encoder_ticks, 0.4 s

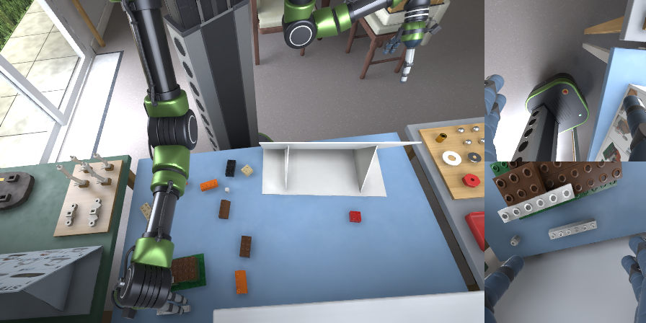R joints 39 17 77 -40 -89 -86, 432 -600 132, 9 -8 -99, 67 75 0, 111, tips 0 -55 145, 12 76 146, -12 71 147. L joints 54 -7 120 42 -107 105, 328 441 217, 0 0 -100, 82 -58 0, 126, tips 0 75 145, 12 -74 147, -12 -74 147. Torso joints 719. Base. Camera 634 -374 863, -46 24 -86, 60 79 -10
2495,2236,2921,1593,1039,1073,111,0,-55,145,12,76,146,-12,71,147,2665,1968,3408,2529,834,3247,126,0,75,145,12,-74,147,-12,-74,147,719,0,0,2048

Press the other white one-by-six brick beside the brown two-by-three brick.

2497,2303,2705,1591,1166,1124,111,0,-55,145,12,76,146,-12,71,147,2666,1968,3409,2529,833,3246,126,0,75,145,12,-74,147,-12,-74,147,719,0,0,2048
